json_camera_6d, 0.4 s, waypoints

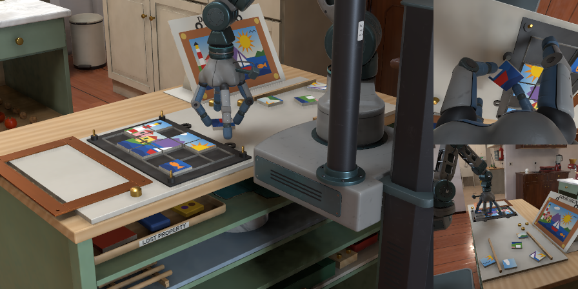R 14 -63 1760, 2 92 38, -99 6 -10, 50, tips 0 -35 157, 98 0 156, 0 34 157, -98 0 156. Base. Camera 1493, -2 -92 -38
{"arm": {"position": [0.014, -0.063, 1.760], "rotation": [0.121, 0.377, -0.918, -0.992, 0.064, -0.104], "gripper": 0.050, "thumb": [0.000, -0.035, 0.157], "index": [0.098, 0.000, 0.156], "middle": [0.000, 0.034, 0.157], "ring": [-0.098, 0.000, 0.156]}, "base": [0.000, 0.000, 0.000]}

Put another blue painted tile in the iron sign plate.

{"arm": {"position": [-0.106, -0.021, 1.670], "rotation": [0.555, 0.311, -0.772, -0.832, 0.223, -0.509], "gripper": 0.036, "thumb": [0.000, -0.031, 0.155], "index": [0.098, 0.000, 0.156], "middle": [0.000, 0.026, 0.154], "ring": [-0.098, 0.000, 0.155]}, "base": [0.000, 0.000, 0.000]}
